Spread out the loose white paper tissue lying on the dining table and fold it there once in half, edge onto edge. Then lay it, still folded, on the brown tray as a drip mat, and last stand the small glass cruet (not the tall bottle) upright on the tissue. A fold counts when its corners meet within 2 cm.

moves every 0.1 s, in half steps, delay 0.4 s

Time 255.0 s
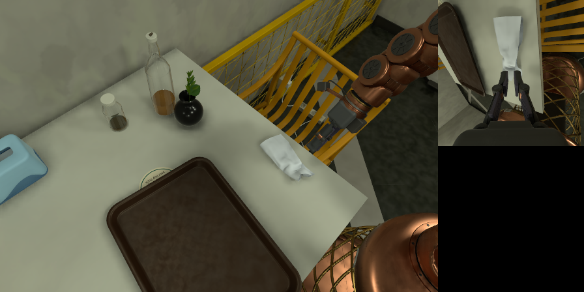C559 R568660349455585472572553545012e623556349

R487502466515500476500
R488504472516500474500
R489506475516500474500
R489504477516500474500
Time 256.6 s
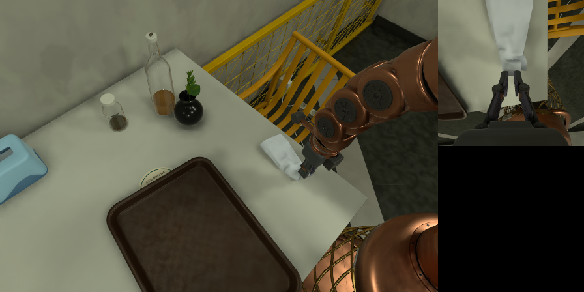C559 R562666334500600500584500554012e576550309

R503504502
R505506504
R506510505
R508512503
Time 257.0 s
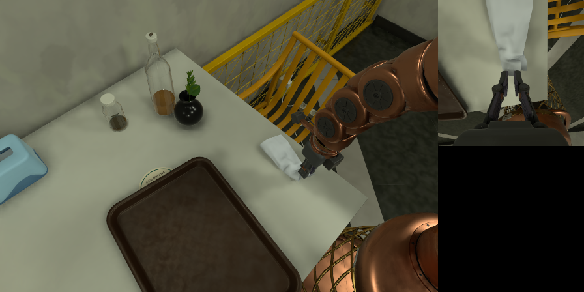C559 R562666334500600500584500554012e576550309

R509512504
R509512504
R508514506
R506514505
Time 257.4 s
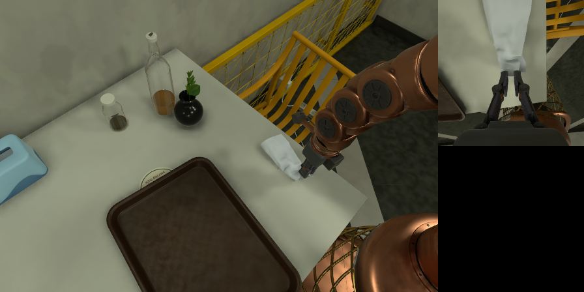C559 R563668335500600500584500554012e576551310

R506510505
R505506504
hold
hold
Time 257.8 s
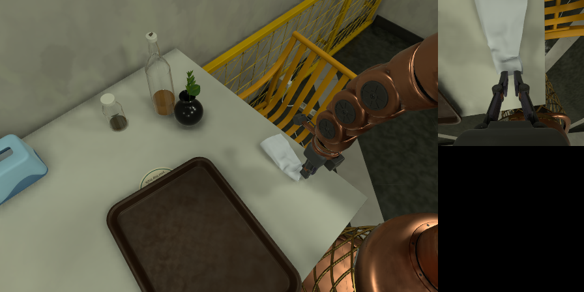C559 R565670335500600500584500554012e577552313

hold
hold
hold
hold
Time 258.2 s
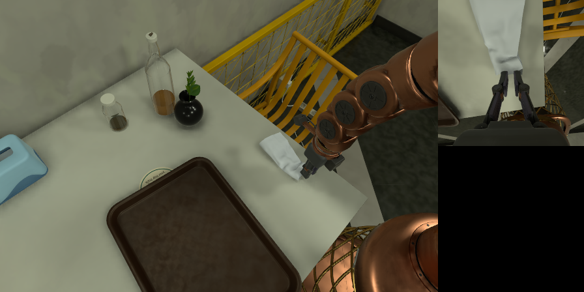C559 R566672336500600500584500554012e577553315

hold
hold
R502504501
R502508501
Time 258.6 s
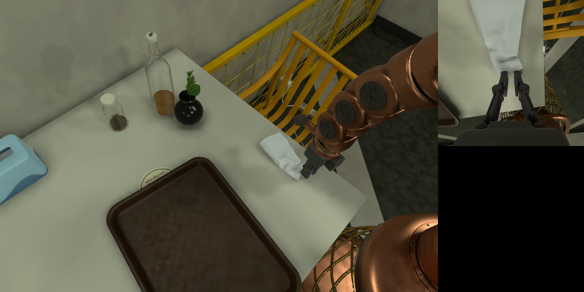C559 R566672336500600500584500554012e577553315

R502510501
R504510501
R504512501
R504512501
R502514501
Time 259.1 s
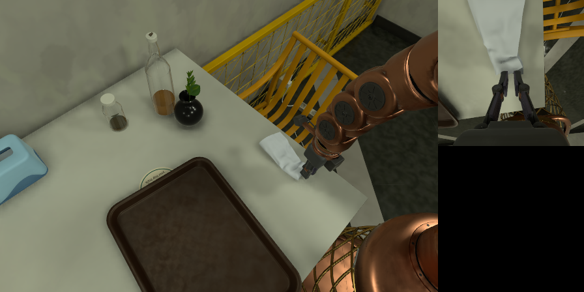C559 R566673336500600500584500554012e577554316

R502512501
R502510501
R502506501
R500504500
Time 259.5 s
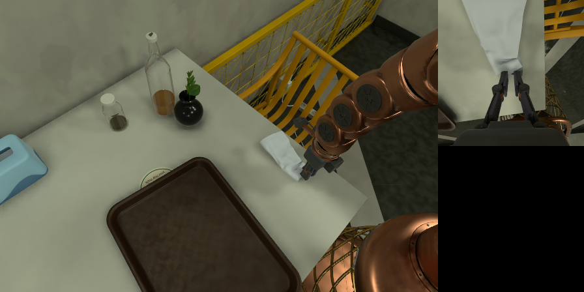C559 R566675337500600500584500554012e576555317

hold
hold
hold
hold
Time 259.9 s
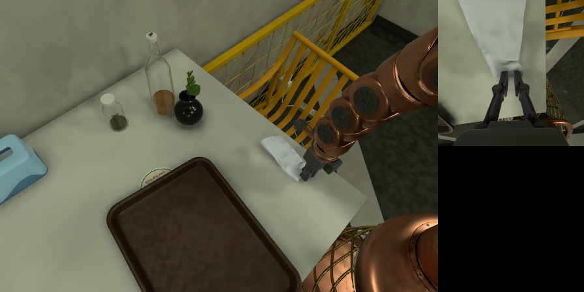C559 R567677337500600500584500554012e576557319

R502502501495500506500
R502502501492500511500
R502500501493500510500
hold
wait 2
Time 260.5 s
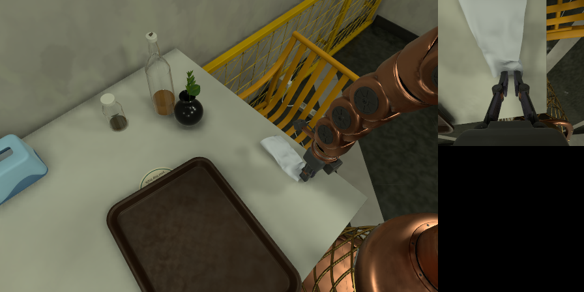C559 R567677337498600499584502554012e577557321

R490502493501500498528
R479500488
R481500489
R492502494
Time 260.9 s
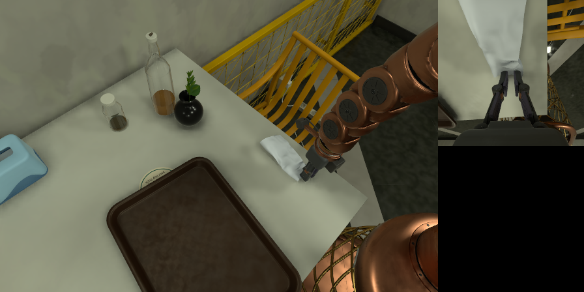C559 R567677337494600496584507554012e581557325

R498504499502500497500
R500504500505500494500
R498504499505500494500
R500504500504500495500
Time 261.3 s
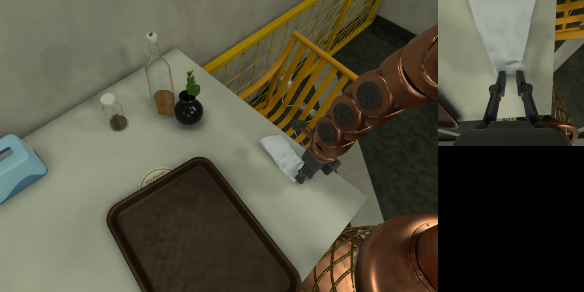C559 R564677335495600497584506554024e578557322

hold
hold
R500500500
hold
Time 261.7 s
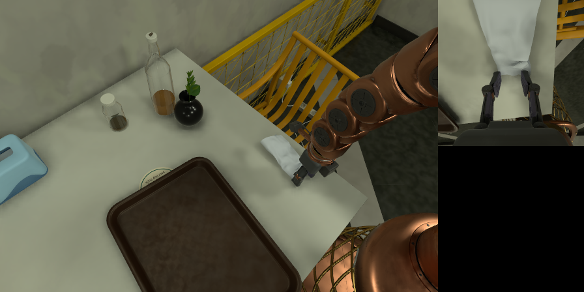C559 R564678335499600500584501554040e574557318

R500496500
R500492500
R499488502
R499486502
R502484501
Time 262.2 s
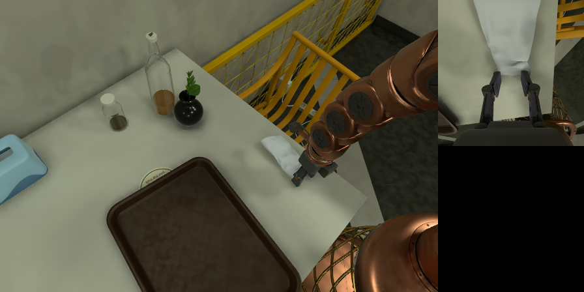C559 R564678335500600500584500554040e573558317

R503484500
R501480498
R500478500
R500476500
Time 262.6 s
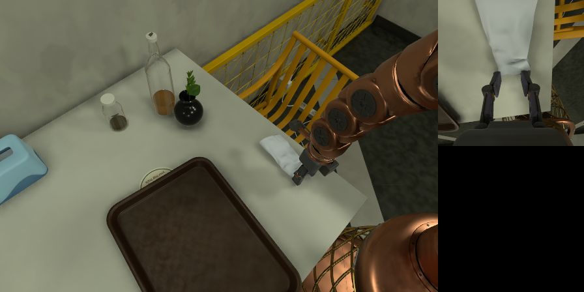C559 R563675335499600500584500554040e574556316

R499476502
R496476505
R494476505
R492480511498500499500
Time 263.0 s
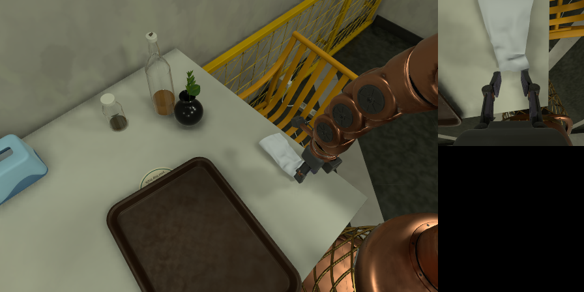C559 R564671335500600500584500554040e576553313

R491486516
hold
hold
hold
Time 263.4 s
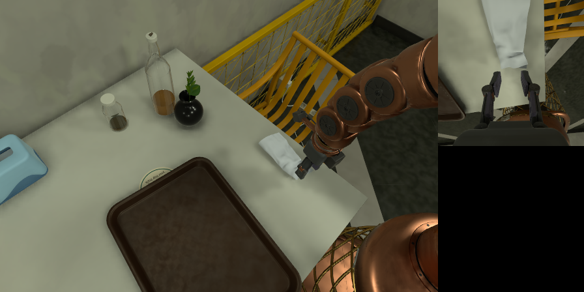C559 R563666335500600500584500554040e578550311

R500500500
R499500502
R493500513
R486500522500498500500
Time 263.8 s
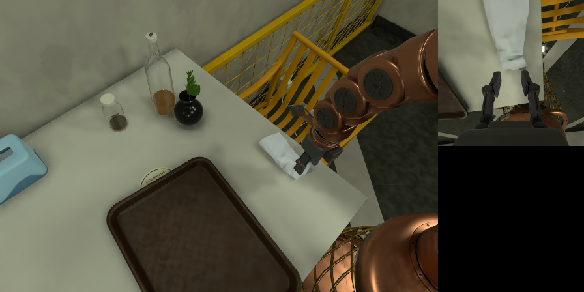C559 R562664337500600500584500554040e577549311

R479500532500496500500
R476500540
R472502546502496501500
R474504543502496501500
R477504535500496500500
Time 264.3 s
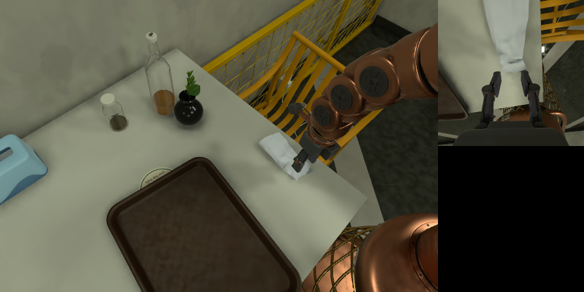C559 R560664340500600500584500554040e576550313

R482500529
R491502516500498503500
hold
R500500500
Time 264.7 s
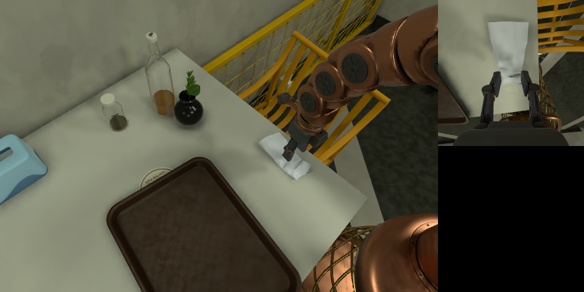C559 R555665348501600500582500557040e572552319

hold
hold
R500500500500498500508
R498500499500494500500
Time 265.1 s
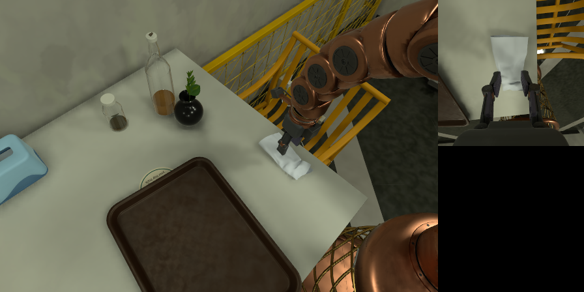C559 R552665352500600500581500558040e571553322

R498500499500488500500
R497500500500484500500
R496500499500478500500
R494500498500472500500
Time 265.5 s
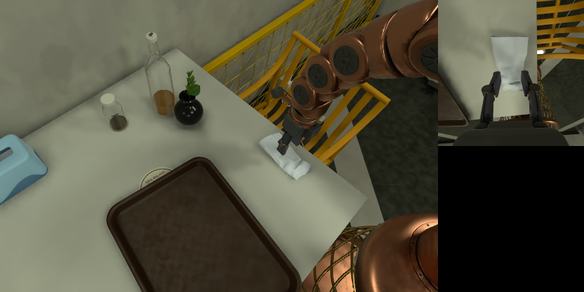C559 R552665352500600500581500559042e571553322

R494500501501468498500
R493500503500466500500
R492502501500464500500
R493502500500462500500e495502504
